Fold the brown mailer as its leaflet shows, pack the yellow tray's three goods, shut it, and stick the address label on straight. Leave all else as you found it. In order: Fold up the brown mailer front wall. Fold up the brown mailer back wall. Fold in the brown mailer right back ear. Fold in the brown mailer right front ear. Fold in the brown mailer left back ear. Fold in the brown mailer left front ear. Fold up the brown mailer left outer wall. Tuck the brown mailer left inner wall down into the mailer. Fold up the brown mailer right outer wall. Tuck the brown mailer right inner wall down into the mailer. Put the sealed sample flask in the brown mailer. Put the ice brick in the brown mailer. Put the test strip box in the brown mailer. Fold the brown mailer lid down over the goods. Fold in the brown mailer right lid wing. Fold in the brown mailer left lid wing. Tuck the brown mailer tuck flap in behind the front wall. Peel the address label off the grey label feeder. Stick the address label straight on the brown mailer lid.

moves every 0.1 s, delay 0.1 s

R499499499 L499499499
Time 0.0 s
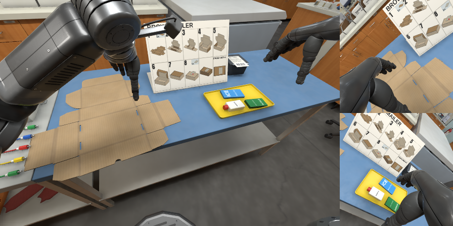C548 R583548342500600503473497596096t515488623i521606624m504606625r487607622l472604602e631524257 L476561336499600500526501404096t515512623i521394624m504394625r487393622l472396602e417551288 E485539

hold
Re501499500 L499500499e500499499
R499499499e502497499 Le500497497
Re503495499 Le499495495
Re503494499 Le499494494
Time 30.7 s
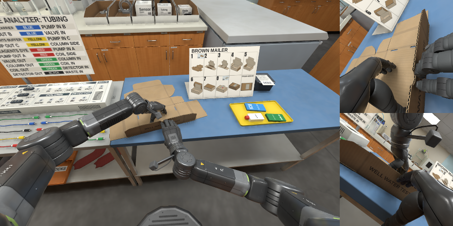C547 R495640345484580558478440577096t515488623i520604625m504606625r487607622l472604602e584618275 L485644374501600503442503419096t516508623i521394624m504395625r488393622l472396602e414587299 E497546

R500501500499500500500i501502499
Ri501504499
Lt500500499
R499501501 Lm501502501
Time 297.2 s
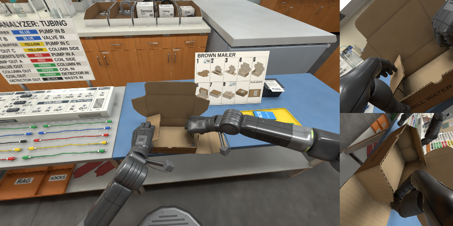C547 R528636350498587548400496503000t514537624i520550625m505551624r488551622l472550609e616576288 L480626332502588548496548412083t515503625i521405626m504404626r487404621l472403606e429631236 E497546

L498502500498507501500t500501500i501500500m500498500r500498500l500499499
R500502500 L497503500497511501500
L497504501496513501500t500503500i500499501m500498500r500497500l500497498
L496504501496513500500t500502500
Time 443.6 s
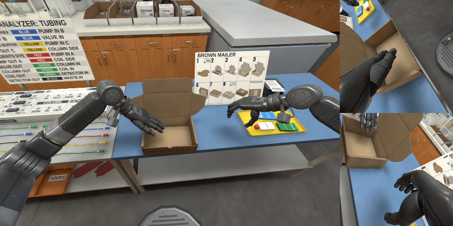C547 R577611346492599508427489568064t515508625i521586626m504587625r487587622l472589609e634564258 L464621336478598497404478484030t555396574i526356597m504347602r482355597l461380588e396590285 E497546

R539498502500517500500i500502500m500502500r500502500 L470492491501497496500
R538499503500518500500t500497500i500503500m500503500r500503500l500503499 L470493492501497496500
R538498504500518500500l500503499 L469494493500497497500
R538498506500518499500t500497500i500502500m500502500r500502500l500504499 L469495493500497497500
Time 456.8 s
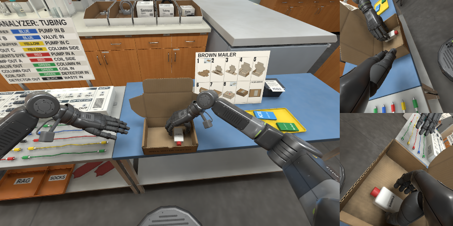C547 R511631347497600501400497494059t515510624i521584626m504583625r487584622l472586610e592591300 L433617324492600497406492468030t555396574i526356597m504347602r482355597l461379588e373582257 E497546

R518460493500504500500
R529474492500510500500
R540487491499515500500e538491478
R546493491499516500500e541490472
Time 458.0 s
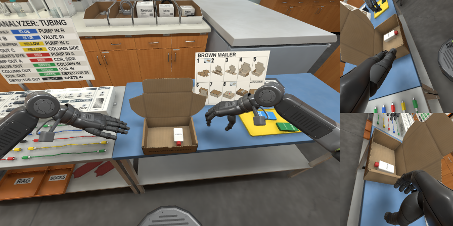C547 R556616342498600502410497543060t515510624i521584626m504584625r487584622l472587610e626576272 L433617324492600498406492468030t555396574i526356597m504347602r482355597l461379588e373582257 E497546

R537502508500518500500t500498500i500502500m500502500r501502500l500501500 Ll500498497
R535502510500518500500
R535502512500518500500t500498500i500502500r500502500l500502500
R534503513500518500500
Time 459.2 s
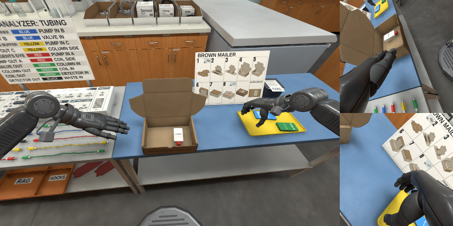C547 R598621357499600502462498593068t515505625i521588626m504588625r488589622l473587610e632570262 L433617324492600498406492468030t555396574i526356597m504347602r482355597l461380588e373582258 E497546

R540505524500513500500
R539505526501513500500
R539507527501513500500
R538507527501514499500
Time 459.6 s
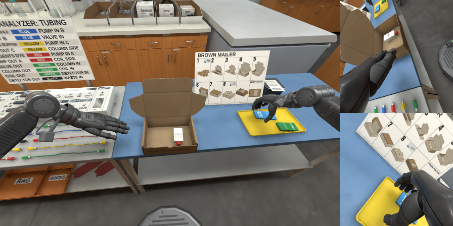C547 R614623367499600502480497598069t515505625i521588626m504588625r488589622l473587610e629572268 L433617324492600498406492468030t555396574i526356597m504347602r482355597l461380588e373582257 E497546

R538511527500515499500
R536514527500516499500
R530521523500515499500
R521528517501512499500
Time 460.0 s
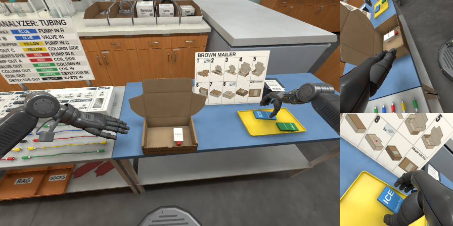C547 R627627377499600502498498600069t515505625i521588626m504588625r488589622l473587610e624575275 L433617324492600498406492468030t555396574i526356597m504347602r482355597l461380588e373582257 E497546

R512531510501508499500
R506528505
R502520502
hold
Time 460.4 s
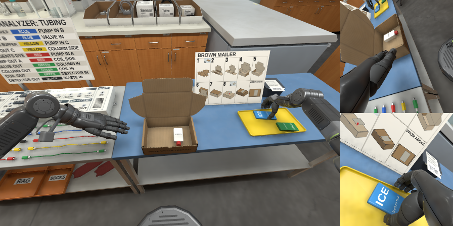C547 R633640382500600502510498599069t515505625i521588626m504588625r488589622l473587610e617581282 L433617324492600498406491468030t555396574i526356597m504347602r482355597l461379588e373582257 E497546

hold
hold
R500501498t500501500m501500500r500498500l499502499
R502501496t500506500i500498500m500498500
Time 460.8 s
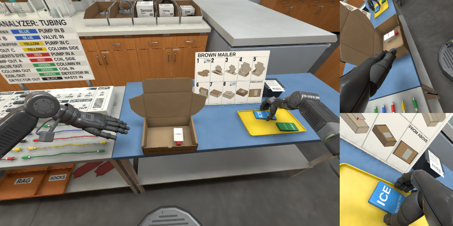C547 R633641382501600503510497599068t515505625i521588626m504588625r488589622l473587610e618581282 L433617324492600498406492468030t555396574i526356597m504347602r482355597l460379588e373582257 E497546

R502501494t500511500i499495500m500497500r500497500l499501499
R502503493t501516499i499492500m500495500r500496500l500499499
R501504493t500508500i499494500m500498500l500500499
R501506493t500494500i500497500m501500500r500500499l499503499
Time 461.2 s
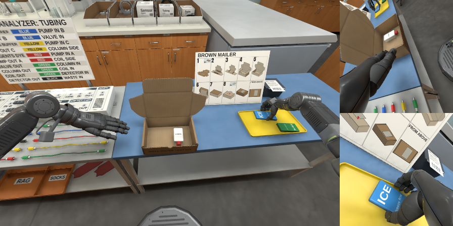C547 R634641381501600504510496599056t515516624i521588626m504585625r488585622l473583611e619581280 L433617324492600498406492468030t555396574i526356597m504347602r482355597l460379588e373582257 E497546

R501507493t500491500i500496500m500501500r500501500l499505499
R500499500500500500500t500491500i500495500m500499500 Ll500501501
Rt500497500i499493500 Ll500498497
Ri499492500l499503499
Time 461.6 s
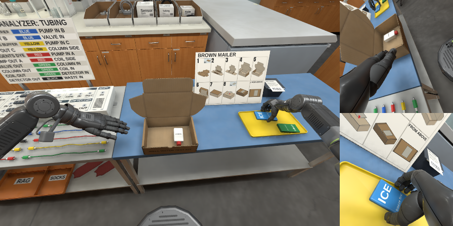C547 R634641380501600505510495599065t515507625i521588625m504585625r488585622l473586610e619581280 L433617324492600498406492468030t555396574i526356597m504347602r482355597l461380589e373582258 E497546

Rt500501500
Rt500501500i500495500m500501500
hold
hold
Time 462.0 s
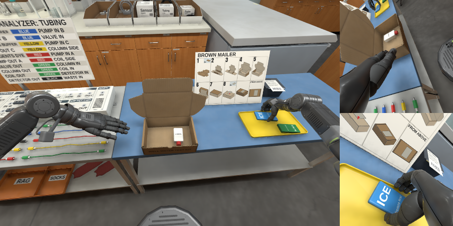C547 R634641380501600505510495599062t515508625i521585625m504584625r488585622l473586610e619581280 L433617324492600498406492468030t555396574i526356597m504347602r482355597l461379588e373582257 E497546

hold
R500498499m500502501
R500497499
R500497497
R499497496i499495500m500503500
R499499494m500502500
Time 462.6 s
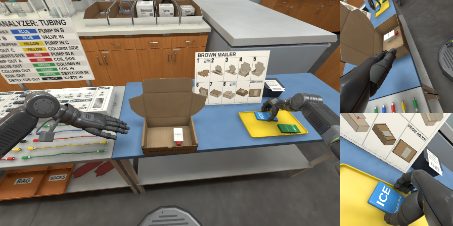C547 R634641380501600504510496599061t515508625i521582625m504586626r488585622l473586610e620581279 L433617324492600497406492468030t555396574i526356597m504347602r482355597l461379588e373582257 E497546

R499500494i500501501m500500499
R500500494i500503501m500499500
R500500494i500504500
R499501494m500499500
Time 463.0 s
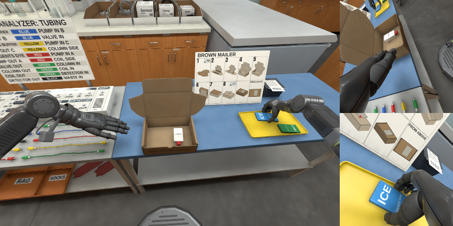C547 R634641378501600504510496599062t515508625i521584626m504586625r488585622l473586610e621581277 L433617324492600498406492468030t555396574i526356597m504347602r482355597l461379588e373582257 E497546

R499502496
R499503497
R499503499
hold
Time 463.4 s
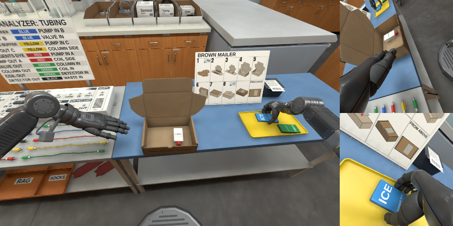C547 R634642376500600504510496599062t515508625i521585625m504585625r488585622l472586610e622581276 L433617324492600498406492468030t555396574i526356597m504347602r482355597l461379588e373582257 E497546

R500500499 Ll500501501
R500499499 Ll499498497
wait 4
R499499500t499501500
R498499500
hold
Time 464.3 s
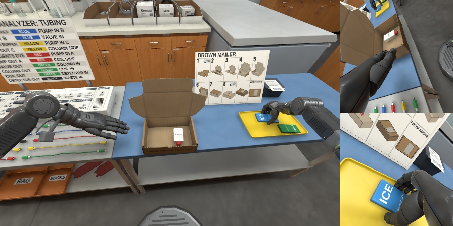C547 R634643377500600504510496599062t515508625i521585625m504585625r488585622l472586610e621582276 L433617324492600498406492468030t555396574i526356597m504347602r482355597l460379588e373582257 E497546

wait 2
R500499500t501504500i500496500m500496500r500496500l500500499
R500499501i500495500m500495500r500495500l500500499
Rt501504500m500495500l500500499
R499499501t500499500i500495500m500495500r500495500l499502499
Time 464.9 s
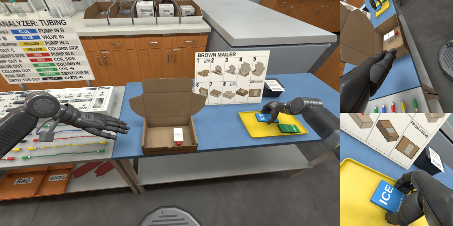C547 R634643377500600504510496599057t515510625i521582625m504582625r488582622l473584611e621582276 L433617324492600498406492468030t555396574i526356597m504347602r482355597l460379588e373582257 E497546

Rt500501500i501500500m500499500r500495500l499502498
Rt500508500i500497500m500499500l499497498
Rt501517498i500495499m500499499r500499499l500494498 Ll500501501
Rt501520498i500492499m500496499r500497499 Ll500498497
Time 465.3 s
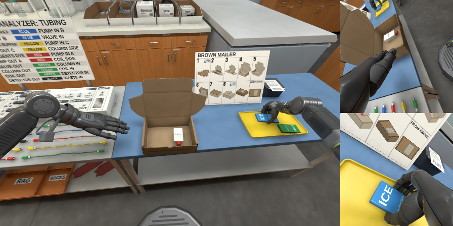C547 R633643377500600504510496599056t515510625i521580626m504580625r488579622l473581610e621582276 L433617324492600498406492468030t555396574i526356597m504347602r482355597l460379588e373582257 E497546

Rt501518498i500492499
R500495499t500518498i500489499m500493499l500498500
R499486499
R497474497
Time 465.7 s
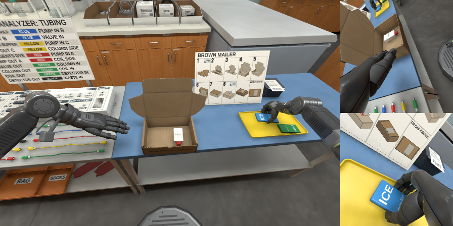C547 R633642377500600504510496599053t516512624i521580625m504580625r487580622l473577609e621581276 L433617324492600497406491468030t555396574i526356597m504347602r482355597l461379588e373582257 E497546

R495464494
R489462489500495500500
R482467484500489500500
R475475480499485500500
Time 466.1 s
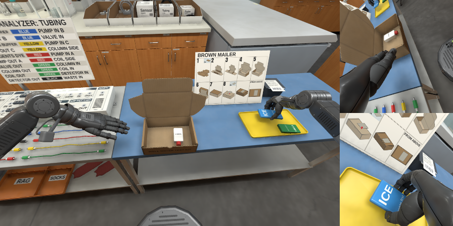C547 R631629374501600504506496600053t516511625i521579625m504579625r487579622l473576609e626576271 L433617324492600497406491468030t555396574i526356597m504347602r482355597l461379588e373582257 E497546

R469481477499484500500
R465484476499485500500
R463486474499486500500
R463488475499487500500
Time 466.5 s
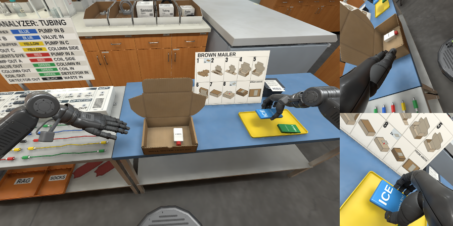C547 R619622366500600504486496599053t516511625i521579625m504579625r487579622l473576609e631571263 L433617324492600497406491468030t555396574i526356597m504347602r482355597l461379588e373582257 E497546

R462490476499487501500
R461493478499486501500
R459493480500486501500t499518498
R461494483500485500500
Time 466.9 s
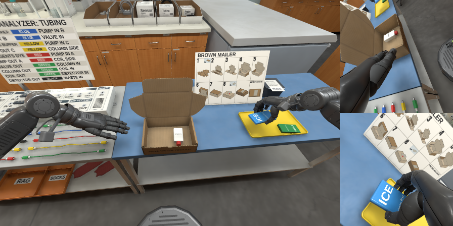C547 R606619358500600503470497595053t516511625i521579625m504579625r487579622l473576609e633568260 L433617324492600498406492468030t555396574i526356597m504347602r482355597l461379588e373582258 E497546

R463494486500483500500
R465495488499482500500e498501505
R465496488499482501500 Ll500501501
R464496488500482500500 Ll499498497
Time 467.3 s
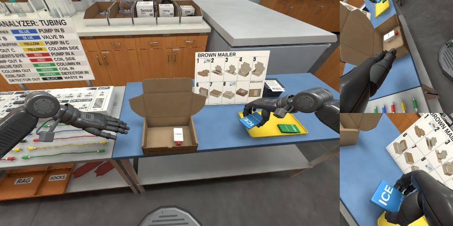C547 R590618351499600503447497585053t515511625i521579625m504579625r487579622l473576609e633568260 L433617325492600498406492468030t555396574i526356597m504347602r482355597l461379588e373582258 E497546

R463497487500482500500
R463496488500482500500
R463497489500482501500
R462498490500482500500
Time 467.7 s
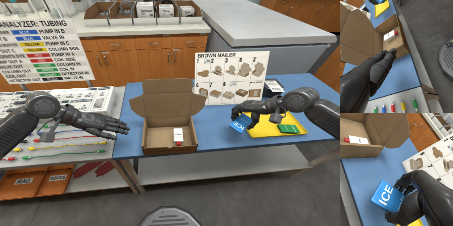C547 R575617346499600502428498569053t515511625i521579625m504579625r487579622l473576609e631572264 L433618325492600498406492468030t555396574i526356597m504347602r482355597l460379588e373582258 E497546

R461498491500482500500
R462497492500482500500
R462497494499482501500
R461497495499483501500
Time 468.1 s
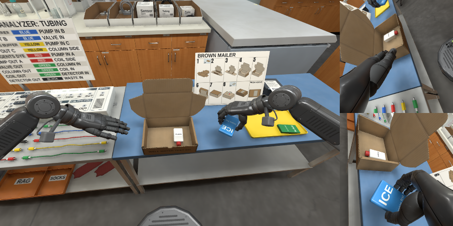C547 R560616343498600502413497550053t515511625i521579625m504579625r487579622l473576609e626577272 L433618325492600498406492468030t555396574i526356597m504347602r482355597l460379588e373582257 E497546

R461499496500485500500
R459500497500487500500
R456499498500489500500
R454498498500491500500t498519497e476510528
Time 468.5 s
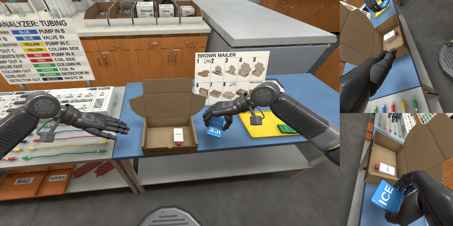C547 R545616342498600501405497531053t515511625i521579625m504579625r487579622l473576609e617583282 L433618325492600498406492468030t555396574i526356597m504347602r482355597l460379588e373582257 E497546

R454498499501491500500e474508528
R455499500500491500500
R455499500500491501500
R455499500500491501500
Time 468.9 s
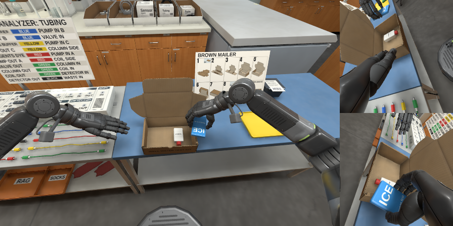C547 R527616342498600501402498519053t514511624i521579625m504579625r487579622l473576609e606586292 L433617324492600498406492468030t555396574i526356597m504347602r482355597l460379588e373582257 E497546

R455500501501490500500t501519498i500491499 Ll500501501
R454501502501489500500 Ll500498497
R454501502500489500500
R456503503500490500500
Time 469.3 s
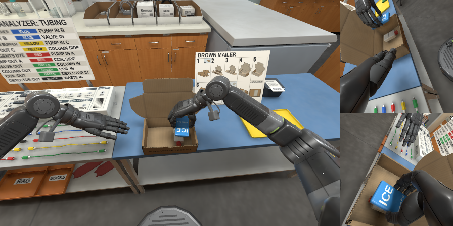C547 R508617342498600501400498505053t514511624i521579625m504579625r487579622l473576609e591588302 L433617324492600498406492468030t555396574i526356597m504347602r482355597l461380589e373582257 E497546

R460507505500491501500
R466517506501494501500
R475528506501497501500
R485538504
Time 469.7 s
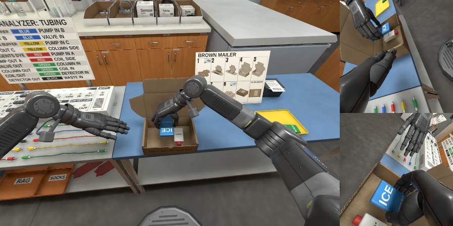C547 R493621344497600500400497494053t514511624i521579625m504579625r487579622l473576609e578590306 L433617324492600497406492468030t555396574i526356597m504347602r482355597l461379588e374582257 E497546

R495542502
R500538499
R502530499
R501519499500500500500
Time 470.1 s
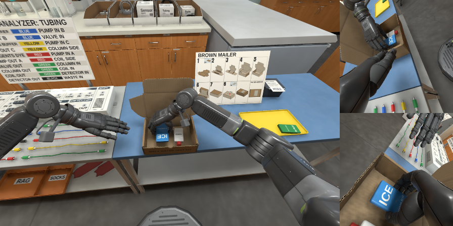C547 R490637345497600500400497494053t514511624i521579625m504579625r487579622l473576609e576596303 L433617324492600497406492468030t555396574i526356597m504347602r482355597l461379588e374582257 E497546

hold
hold
hold
hold
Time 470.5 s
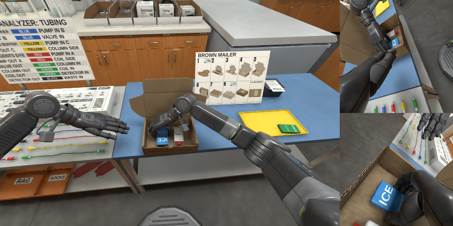C547 R490641345497600500400497494053t514511624i521579625m504579625r487579622l473576609e575597303 L433617324492600497406492468030t555396574i526356597m504347602r482355597l461379588e374582257 E497546

R501499499
hold
R501499499
R502499499
Rt502519498i499491499m500495499 Ll500501501
Ll499498497
hold
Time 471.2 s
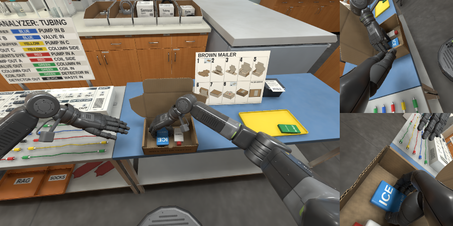C547 R491641345497600500400497494053t515511624i521579625m504579625r487579622l473576609e575597302 L433617324492600497406492468030t555396574i526356597m504347602r482355597l461380589e374582257 E497546

hold
hold
R500501500
R500503500
R500504500t499519497
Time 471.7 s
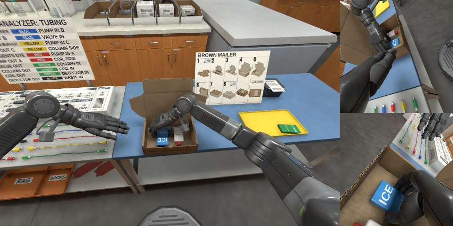C547 R491641346497600500400497494053t516511624i520579625m504579625r487579622l473576609e575598302 L433617324492600498406492468030t555396574i526356597m504347602r482355597l460379588e374582257 E497546

R501504500
R501504500
R501503500
R501499499
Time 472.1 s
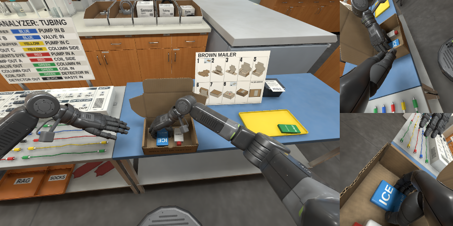C547 R490643346497600500400497494053t515511624i520579625m504579625r487579622l473576609e575598302 L433617324492600497406492468030t555396574i526356597m504347602r482355597l460379588e374582257 E497546

Ll500498497
hold
hold
hold
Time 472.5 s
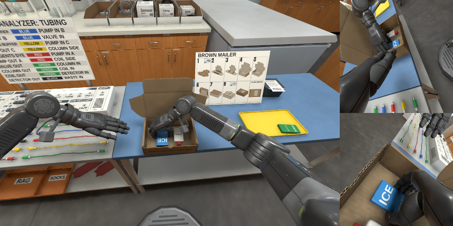C547 R490643346497600500400497494053t515511624i520579625m504579625r487579622l473576609e575598302 L433617324492600497406492468030t555396574i526356597m504347602r482355597l461379588e374582257 E497546

hold
R501498499t499517498i500491499
R501497499t499508500i500496500m500498500r500499500
R501489499t500499500i500501500m500501500r500501500
R501479500l500501500
R501465500t500499500i500502500m500502500r500502500l500502500
R502455500t500498500i500502500m500502500r500503500l500503500
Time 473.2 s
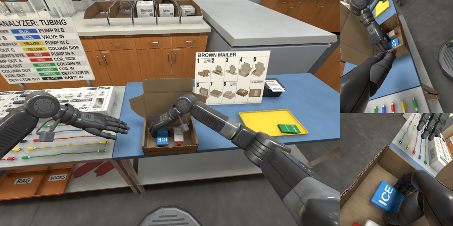C547 R491638346497600500400497494057t515509624i520581625m504581625r487580622l473576609e576596304 L433617324492600497406492468030t555396574i526356597m504347602r482355597l461379588e374582257 E497546

R508452497t500497500i500504500m500504500r500504500l500505500
R517456493500502500500t500496500i500506500m500505500r500506500l500511500
R531470491500507500500t500498500l500510500
R542482491500511500500m500503500
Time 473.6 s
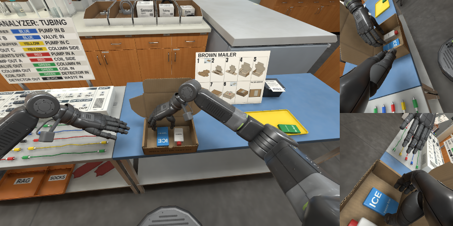C547 R495621344497600501400497496065t515506624i520586626m504585625r487586622l473586609e583590305 L433617324492600497406492468030t555396574i526356597m504347602r482355597l461379588e374582257 E497546

R549492493499513500500
R550495495499512500500
R551496496500511500500t500501500
R551496497500509500500
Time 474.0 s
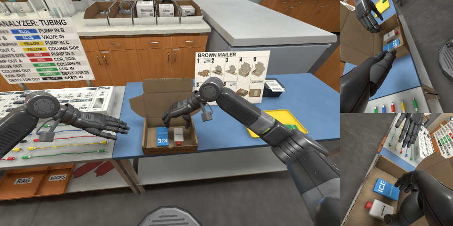C547 R510618343497600501401497511067t515506624i520587625m504587625r487587622l473589609e595590299 L433617324492600498406492468030t555396574i526356597m504347602r482355597l461379588e373582257 E497546

R552498497500509500500
R552499497500509500500e537488472
R552500497499509500500e535486471
R552498499500509500500
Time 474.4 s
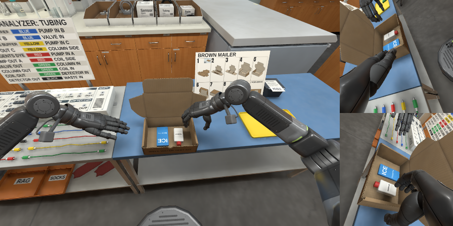C547 R533617341497600502403497525066t515507624i520587625m504587625r487587622l473589609e614585285 L433617324492600497406492468030t555396574i526356597m504347602r482355597l461379588e373582257 E497546

R551497500500510500500
R549497500500511499500 Ll500501501
R545499502499514499500 Ll499498497
R541501506500517500500
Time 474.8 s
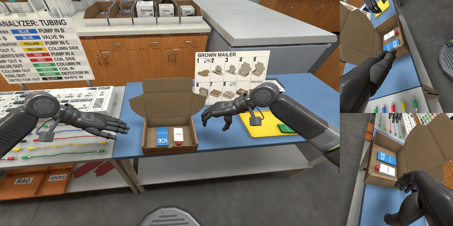C547 R550616342497600502407497536066t515507624i520587625m504587625r487587622l473589609e622581276 L433617324492600498406492468030t555396574i526356597m504347602r482355597l461380588e373582257 E497546

R538502509500519500500
R538502512500520500500r500501500
R538502514500520500500
R539503516500520500500
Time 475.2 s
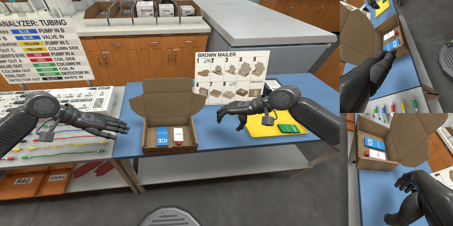C547 R568617346498600502421497561066t515507624i520587625m504587625r487588622l473589609e629575266 L433617324492600498406492468030t555396574i526356597m504347602r482355597l460379588e373582257 E497546

R537503516500519499500 Ll500498497
R537503517500519499500
R537504516500519500500
R538505514500520500500t500499500l500501500
